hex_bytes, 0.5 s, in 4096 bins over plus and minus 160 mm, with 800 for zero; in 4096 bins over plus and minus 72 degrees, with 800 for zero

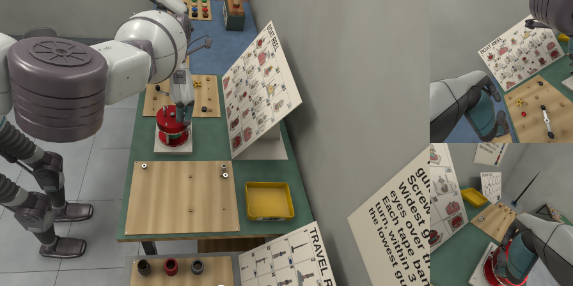R -44 622 594, 0 100 1, 13 1 -99, 8, tips 24 38 133, 26 78 135, 9 54 92. L -102 540 902, 0 100 0, -100 0 -7, 13, tips 24 -35 134, 26 -81 135, 9 -54 93. Base. Camera 728, 6 78 62, 100 -8 0

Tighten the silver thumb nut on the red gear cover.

8318207F97F0802324EF28008008007FF80C800800800800800800800800800800E34800800800800800800800800800800800800
